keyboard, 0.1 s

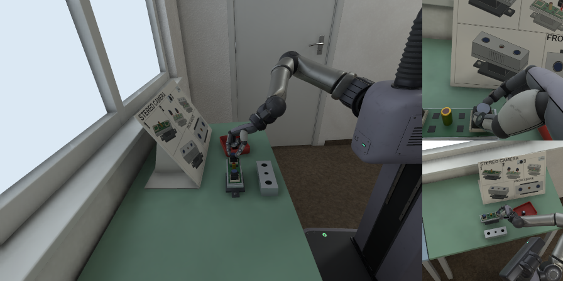R 37 372 566, -32 76 -57, -87 -1 49, 6, tips 14 25 104, 13 50 106, 6 38 53, -8 37 47. Base. Camera 458, -5 49 87, 100 10 0

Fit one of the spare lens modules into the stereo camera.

> f2 x6 thumb 0 3 -1 index 1 -3 -1
